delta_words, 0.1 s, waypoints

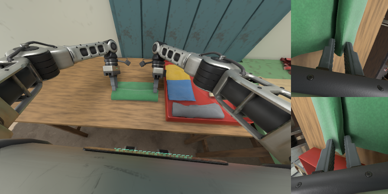R 53 437 319, -8 76 -64, 3 64 76, 18. L -172 437 334, 4 76 -65, -8 -64 -76, 18. Base. Head 5 58. Camera 1271, 0 85 53, 100 0 0

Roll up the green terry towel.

R up 6 away 3 tipaway 4 L up 6 away 2 tipaway 3 tipleft 1 B500500500 E497500
